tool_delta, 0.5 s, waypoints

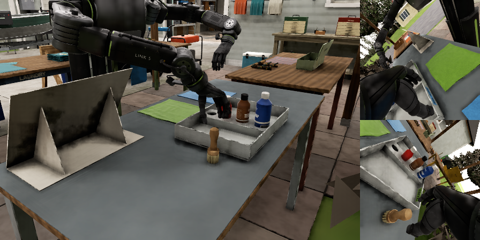R 102 306 780, 16 97 -20, 77 0 63, 56, tips 13 5 105, 18 74 106, 3 74 105, -11 74 103, -23 75 92. L 186 254 1314, 0 100 0, 59 0 81, 60, tips 13 -3 104, 17 -76 105, 3 -76 105, -11 -76 102, -23 -78 91. Base. Camera 1260, 0 37 93, 100 0 0

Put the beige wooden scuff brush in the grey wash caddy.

R507499540500500500490t500504500i500498500m500497500r500496500l500497500 L500500500500500500499t500500500i500500500m500500500r500500500l500500500 B500500500
